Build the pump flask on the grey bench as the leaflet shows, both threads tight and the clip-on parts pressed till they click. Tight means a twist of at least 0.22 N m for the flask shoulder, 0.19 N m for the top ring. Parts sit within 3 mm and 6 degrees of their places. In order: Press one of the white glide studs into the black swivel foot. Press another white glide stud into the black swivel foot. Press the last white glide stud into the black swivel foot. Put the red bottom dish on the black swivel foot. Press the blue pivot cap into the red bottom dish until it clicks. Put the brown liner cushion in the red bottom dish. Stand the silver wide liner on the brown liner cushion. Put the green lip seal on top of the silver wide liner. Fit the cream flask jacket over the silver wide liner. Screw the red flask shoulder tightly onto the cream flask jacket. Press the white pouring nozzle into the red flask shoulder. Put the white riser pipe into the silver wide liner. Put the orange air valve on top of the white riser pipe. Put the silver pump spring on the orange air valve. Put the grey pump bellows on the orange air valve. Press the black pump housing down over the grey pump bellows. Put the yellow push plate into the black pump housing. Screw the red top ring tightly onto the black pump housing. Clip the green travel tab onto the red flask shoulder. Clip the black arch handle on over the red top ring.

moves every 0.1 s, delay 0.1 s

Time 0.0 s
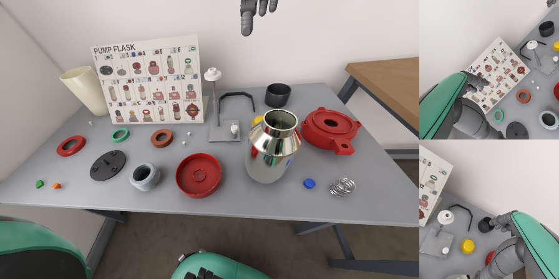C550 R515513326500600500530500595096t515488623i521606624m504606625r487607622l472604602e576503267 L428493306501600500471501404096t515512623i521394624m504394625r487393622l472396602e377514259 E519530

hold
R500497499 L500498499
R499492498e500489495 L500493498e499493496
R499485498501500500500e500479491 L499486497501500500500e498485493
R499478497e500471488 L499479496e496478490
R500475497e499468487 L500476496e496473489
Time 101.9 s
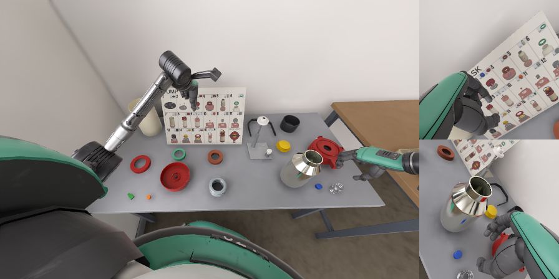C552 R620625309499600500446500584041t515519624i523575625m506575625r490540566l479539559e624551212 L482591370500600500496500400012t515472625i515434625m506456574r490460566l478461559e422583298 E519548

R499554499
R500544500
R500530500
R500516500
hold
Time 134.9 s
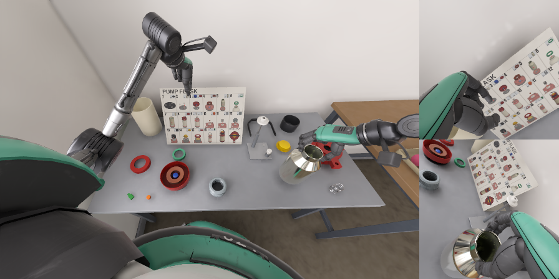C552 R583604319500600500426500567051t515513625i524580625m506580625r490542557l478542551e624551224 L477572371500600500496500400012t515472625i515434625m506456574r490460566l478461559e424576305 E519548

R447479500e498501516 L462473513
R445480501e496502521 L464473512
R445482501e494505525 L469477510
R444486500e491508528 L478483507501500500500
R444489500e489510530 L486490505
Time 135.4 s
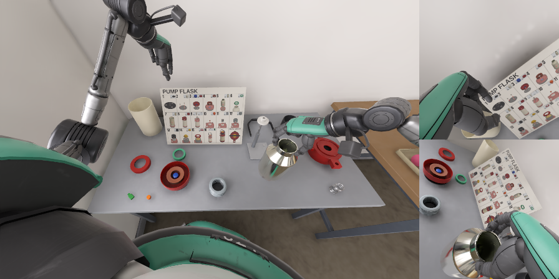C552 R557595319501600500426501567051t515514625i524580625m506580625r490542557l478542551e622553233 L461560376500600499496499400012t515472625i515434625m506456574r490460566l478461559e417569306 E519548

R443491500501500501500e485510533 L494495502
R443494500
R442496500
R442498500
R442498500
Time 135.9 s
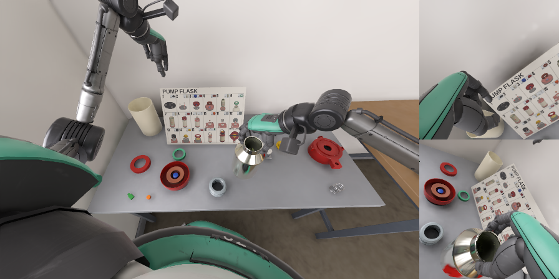C552 R526593319500600500426500567051t515514625i524579625m506580625r490542557l478542551e611559253 L458558377500600500496500400012t515472625i515434625m506456574r490460566l478461559e416568307 E519548

R443498500
R443498500
R443498500
R443498500e459502533
R442498500e457500530
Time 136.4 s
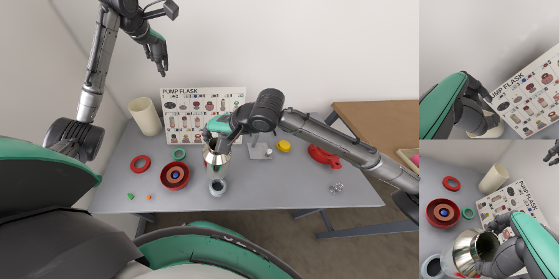C552 R500593319501600500426500567051t515514625i524579625m506580625r490542557l478542551e596563267 L458558377500600500496500400012t515472625i515434625m506456574r490460566l478461559e416568307 E519548

R443498500e455500527
R443498500500500501500e452500523
R443498500e451499520
R443498500e451495517
R447499499e456486516
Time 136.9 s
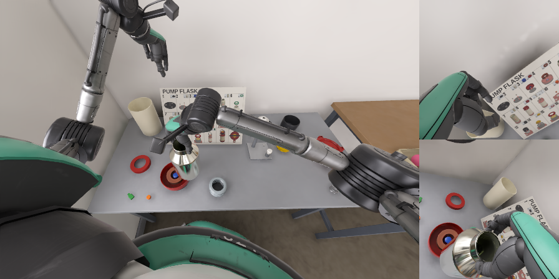C552 R469593319501600500426501567051t515514625i524579625m506580625r490542557l478542551e568562282 L458558377500600500496500400012t515472625i515434625m506456574r490460566l478461559e416568307 E519548

R454501499e464478515
R471506500e479481510 L500499499
R488510500e492490504
R499507500e501497501
R502503500
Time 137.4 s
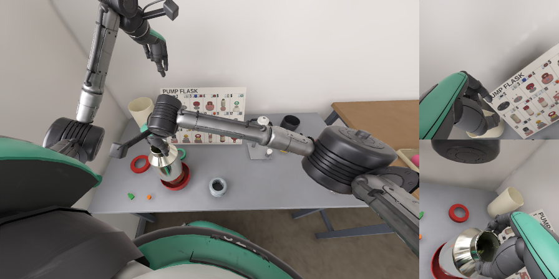C552 R456596318501600500426500567051t515514625i524579625m506580625r490542557l478542551e558556286 L458558377500600500496500400012t515472625i515434625m506456574r490460566l478461559e416568307 E519548

hold
hold
R500498500
R501500500
R504503501
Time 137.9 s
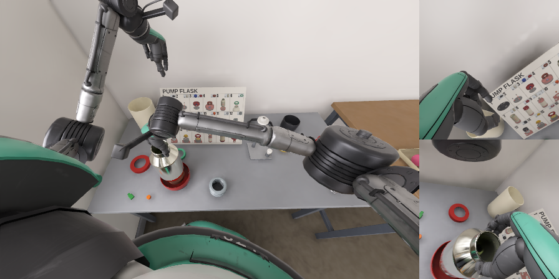C552 R456596318500600500426500567051t515514625i524579625m506580625r490542557l478542551e558556286 L458558377500600500496500400012t515472625i515434625m506456574r490460566l478461559e416568307 E519548

R504507501
R503509500
R501510499
R500509500
R500506500
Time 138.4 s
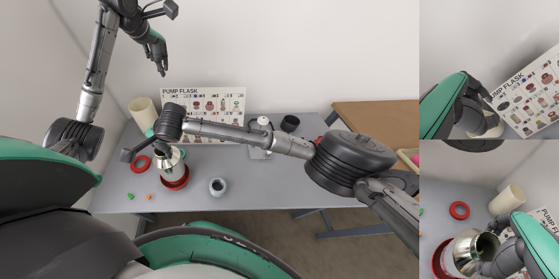C552 R457601319500600500426500567051t515514625i524579625m506580625r490542557l478542551e559558285 L458558377500600500496500400012t515472625i515434625m506456574r490460566l478461559e416568307 E519548

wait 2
Rt502536490i497481497m501483495r500501499l500500499
hold
R500501500t501528494i498486498m501487497
R500500500t500509499i499495499m500495499l500500501
Rt500499500i501500500m499500500r500499501
Rt500499500i500501500m499501500
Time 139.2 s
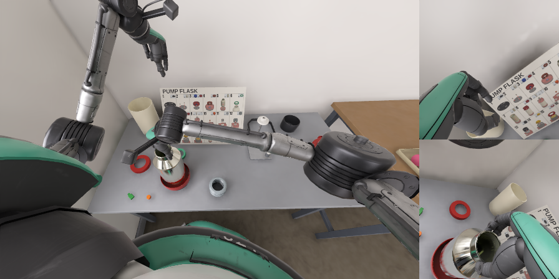C552 R457602319500600500426500567054t515511624i525581625m506581625r490542556l478542551e559559285 L458558377500600500496500400012t515472625i515434625m506456574r490460566l478461559e416568307 E519548

R500498500t500499500i500502500m500502500
R500494499t500499500i500502500m500502500
R500487499t500494500i500505500m500505500r500500501l501500501
R500477500t500491500i499510500m500509500r500498503l500500503e500484505
R500471500t500494500i499507500m500506500r500498506l501498504e501472509
R500473500t500498500i499502500m500502500r500499505l500499503e501469509
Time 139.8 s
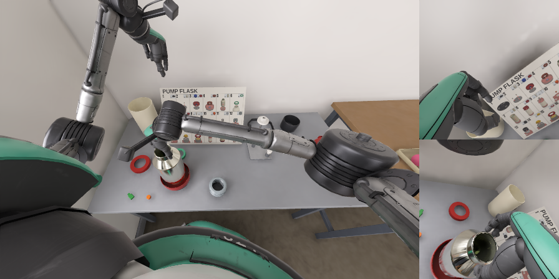C552 R457596319500600500426500567070t515504625i524590626m506589625r490541559l478541554e560553287 L458558377500600500496500400012t515472625i515434625m506456574r490460566l478461559e416568307 E519548

R500482499r500499503l501498504e501479506
R500490500t500501500r500500502e500489502
R500496499r500500502l501499503
Rr500500502
Rr500500502
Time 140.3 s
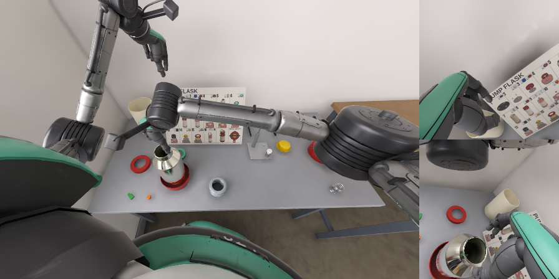C552 R457589319500600500426500567071t515504625i523590626m506589625r490540565l479539559e560547288 L458558377500600500496500400012t515472625i515434625m506456574r490460566l478461559e416568307 E519548

hold
Lt500501500i500498501m500500501
Lt500509501i500489502m499499509
Lt500523502i504475502m498486535
Lt500532500i507468499m499458547
Lt500529497i504476497m500446537
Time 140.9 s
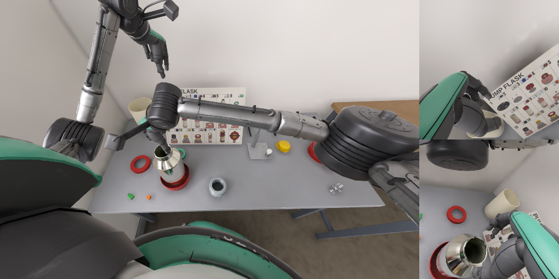C552 R457590319500600500426500567070t515504625i523590626m506589625r490540566l479539559e560547288 L458558377500600500496500400030t515483626i516420627m505455589r490460566l478461559e416568307 E519548

Li505486497m502455515
Lt500508498m502475502
Lm501490499
Lm500496499
R503498500 L500503499500502500500t500499500i500501500m500500499
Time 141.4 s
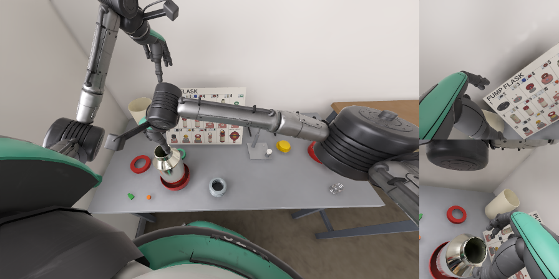C552 R457590319500600500426500567070t515504625i523590626m506589625r490540566l479539559e560547288 L458558377500600500496500400096t515512623i524394624m507395626r490460566l478461559e416568307 E519548

R508495499 L500509498500506500500
R519490499e519488500 L501519495500513500500t500496501i500504501m500505500
R533485497e533480498 L501530491500521500500i500504501
R545483496e544482493 L502538489500526500500t500493501i500507501m500505500
R552483494e549489487 L502542488500528499500t500496501i500504501m500501500
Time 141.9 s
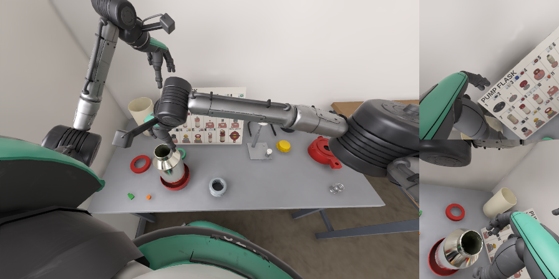C552 R464586318500600501426500567070t515504625i523590626m506589625r490540566l479539559e567543288 L459565375500600500480500402096t515509624i524398625m506398625r490460566l478461559e413572302 E519548

R556487494 L502544487500529499500t500494501m500502500
R558491495 L502545487500530500500t500498500i500501500m500502500
R559496495 L502544488500530500500t500494499i500507499m500508500
R559501494 L502544488500530500500t500499500i500502500m500501500
R559507494e546501463 L502544488500530499500t500495500i500501500m500504500r500500499l501500499
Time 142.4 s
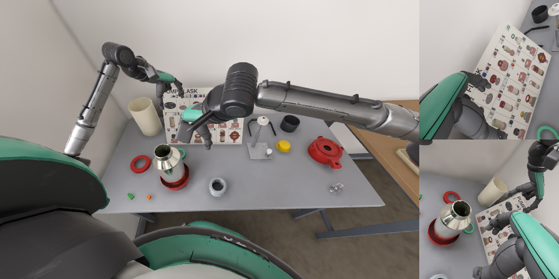C552 R491580316500600501426499567070t515504625i523590626m506589625r490540566l479539559e592541278 L460587369500600500435500424082t515501625i523405626m506403625r490460566l478461559e406579289 E519548

R558512494 L502544488500530499500t500498500i500502500r500500501l501500500
R555515495 L502544488500530500500t500492500i500509500m500509500
R550518495 L503544488500530500500t500490500i500510500m500512500r500500501
R540518496499500499500 L503543488500530500500t500490500i500510500m500512500
R527514497 L502542488500530499500t500490500i500510500m500511500
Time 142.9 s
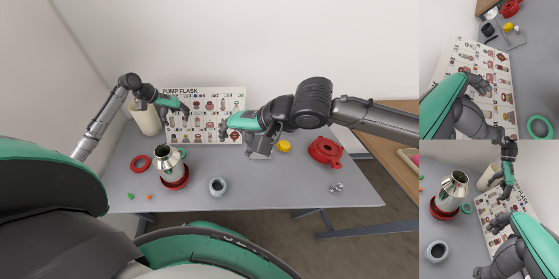C552 R521587313500600500426499567070t515504625i523590626m506589625r490540566l479539559e615543255 L461611363500600500404500471060t515490625i523415626m506415625r490460566l479461559e407583284 E519548

R514508499 L502539489501530499500t500491500i500511500m500511500
R506504500 L502535489501530500500t500492500i500505500m500505500
L502534488501528500500t500497500i500506500m500505500
L503536486500525500500t500496500m500503500
L504537482500522500500t500497499i500504499r500500499
